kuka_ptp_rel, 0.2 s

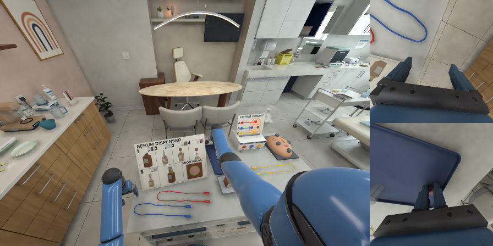R joints 21 47 37 -10 -76 53, 657 -471 20, 6 -20 -98, 95 31 0, 15. L joints -3 8 106 0 -114 3, 471 198 49, 0 0 -100, 0 100 0, 94. Torso joints 749. Base. Camera 112 -26 806, 74 -24 -63, -31 -95 0

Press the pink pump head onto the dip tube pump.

R: PTP_REL {A1 -0.01, A2 0.05, A3 0.06, A4 0.00, A5 -0.11, A6 -0.01}
R: GRIP(9.5)
